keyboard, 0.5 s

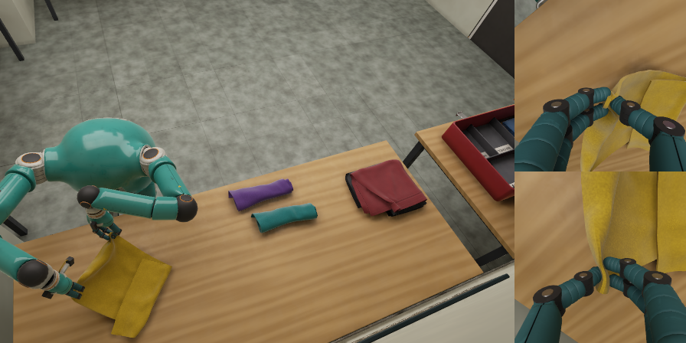R -525 1195 275, 8 100 5, 95 -6 -31, 0, tips 0 -4 143, 12 11 146, -12 15 146. L -460 1194 477, 0 99 -14, 98 -2 -20, 0, tips 0 19 144, 12 4 143, -12 3 145. Base. Camera 2130, 7 83 55, 100 -8 0

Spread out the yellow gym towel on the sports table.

R> a5 r61 s6 i1 e8 l3 x1 L> d21 r60 s15 e12 l4
